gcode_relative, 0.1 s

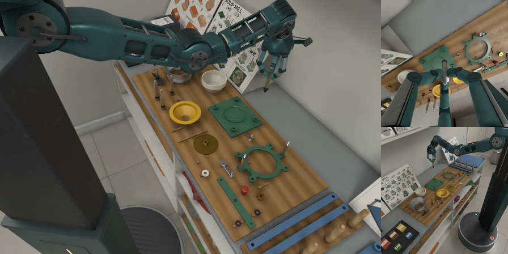R 438 -512 278, -2 0 -100, -91 41 2, 10, tips 0 -13 152, 12 7 152, -11 6 152. Base. Camera -348 -338 864, 65 8 -76, 13 -99 0

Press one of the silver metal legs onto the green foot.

G91 G1 X0.0 Y-0.1 Z-13.0 A0.0 B0.0 C0.0 S0.0
